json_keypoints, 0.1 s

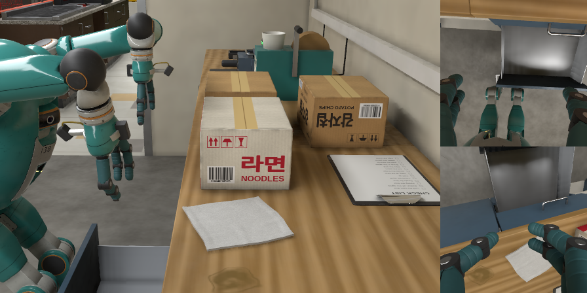R 460 -546 1000, 13 26 -96, 9 96 28, 38, tips 0 -29 145, 12 27 146, -12 27 146. L 436 -51 993, 0 0 -100, 0 -100 0, 126, tips 0 75 145, 12 -74 147, -12 -74 147. Camera 650 -1397 1387, 0 94 -35, 100 0 0
{"right": {"points": [444.8, -577.9, 1114.3, 457.8, -574.1, 991.5, 463.1, -518.4, 1007.6], "thumb": [0.0, -28.6, 144.9], "index": [11.5, 26.7, 146.1], "middle": [-11.5, 26.7, 146.1]}, "left": {"points": [436.4, -51.5, 1113.1, 436.4, -124.5, 993.1, 436.4, 21.6, 993.1], "thumb": [0.0, 75.1, 145.4], "index": [11.5, -74.1, 146.5], "middle": [-11.5, -74.1, 146.5]}}

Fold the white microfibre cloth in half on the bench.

{"right": {"points": [476.6, -568.5, 1081.4, 489.6, -561.5, 958.6, 492.5, -504.5, 976.8], "thumb": [0.0, -29.5, 145.1], "index": [11.5, 28.3, 146.1], "middle": [-11.5, 28.3, 146.1]}, "left": {"points": [436.4, -51.3, 1113.5, 436.3, -124.4, 993.5, 436.4, 21.7, 993.5]}}
